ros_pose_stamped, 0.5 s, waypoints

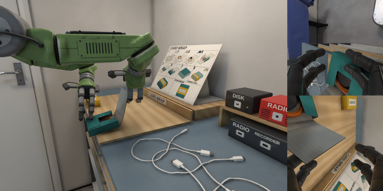R 593 -36 150, 13 77 -62, 10 61 78, 80, tips 18 -48 147, 18 48 146, -18 48 146, -18 -48 146. L 413 -36 78, -17 -75 -64, -4 66 -75, 40, tips 19 28 147, 18 -28 147, -18 -28 147, -18 28 147. Base. Camera 365 -675 308, 39 88 -27, 91 -41 -3
right_pose: {position: {x: 0.5930, y: -0.0363, z: 0.1496}, orientation: {x: 0.075, y: 0.897, z: 0.434, w: 0.037}}
right_gripper: {position: 0.0799}
right_thumb: {thumb_x: 0.0183, thumb_y: -0.0480, thumb_z: 0.1467}
right_index: {index_x: 0.0184, index_y: 0.0479, index_z: 0.1465}
right_middle: {middle_x: -0.0184, middle_y: 0.0476, middle_z: 0.1465}
right_ring: {ring_x: -0.0184, ring_y: -0.0477, ring_z: 0.1464}
left_pose: {position: {x: 0.4128, y: -0.0356, z: 0.0779}, orientation: {x: -0.015, y: -0.906, z: 0.414, w: 0.085}}
left_gripper: {position: 0.0396}
left_thumb: {thumb_x: 0.0187, thumb_y: 0.0280, thumb_z: 0.1465}
left_index: {index_x: 0.0184, index_y: -0.0276, index_z: 0.1466}
left_middle: {middle_x: -0.0184, middle_y: -0.0276, middle_z: 0.1467}
left_ring: {ring_x: -0.0184, ring_y: 0.0276, ring_z: 0.1466}
base: {forward: 0.0000, left: 0.0000, turn_left: 0.000}

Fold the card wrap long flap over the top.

right_pose: {position: {x: 0.5297, y: -0.0214, z: 0.1566}, orientation: {x: -0.013, y: 0.899, z: 0.437, w: -0.010}}
right_gripper: {position: 0.0794}
right_thumb: {thumb_x: 0.0183, thumb_y: -0.0474, thumb_z: 0.1467}
right_index: {index_x: 0.0184, index_y: 0.0484, index_z: 0.1465}
right_middle: {middle_x: -0.0184, middle_y: 0.0471, middle_z: 0.1464}
right_ring: {ring_x: -0.0184, ring_y: -0.0485, ring_z: 0.1463}
left_pose: {position: {x: 0.4133, y: -0.0362, z: 0.0753}, orientation: {x: -0.017, y: -0.905, z: 0.417, w: 0.086}}
left_gripper: {position: 0.0400}
left_thumb: {thumb_x: 0.0187, thumb_y: 0.0284, thumb_z: 0.1465}
left_index: {index_x: 0.0184, index_y: -0.0279, index_z: 0.1467}
left_middle: {middle_x: -0.0184, middle_y: -0.0279, middle_z: 0.1467}
left_ring: {ring_x: -0.0184, ring_y: 0.0371, ring_z: 0.1476}
base: {forward: 0.0001, left: 0.0000, turn_left: 0.000}
